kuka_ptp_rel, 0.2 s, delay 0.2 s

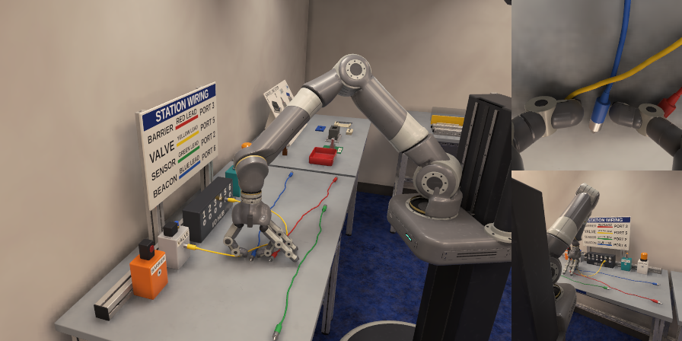R joints 35 43 46 103 -47 58 -162, 604 26 4, -1 11 -99, -99 16 2, 23, tips 0 -24 157, 30 124 157, 0 22 160, -30 125 157. Torso joints 695. Base. Camera 695 1020 699, -9 -92 -39, -100 10 1

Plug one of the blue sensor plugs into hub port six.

GRIP(16.0)
SET_thumb({thumb_x 0.0, thumb_y -4.0, thumb_z 1.0})
SET_middle({middle_x 0.0, middle_y -2.4, middle_z 0.1})
